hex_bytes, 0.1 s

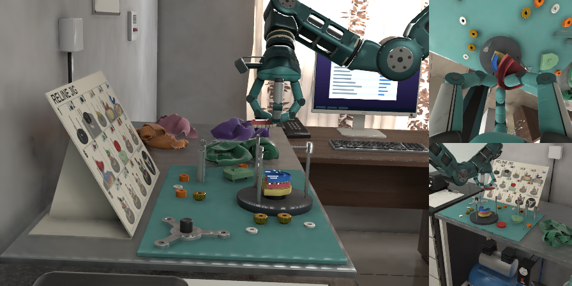R 135 210 1108, -1 100 0, 7 0 100, 16, tips 0 -16 136, 14 8 136, -14 8 135. Base. Camera 400, 1 23 97, 100 -3 0

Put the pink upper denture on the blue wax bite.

800800800800800800FFA800800800800800800800800800744800804
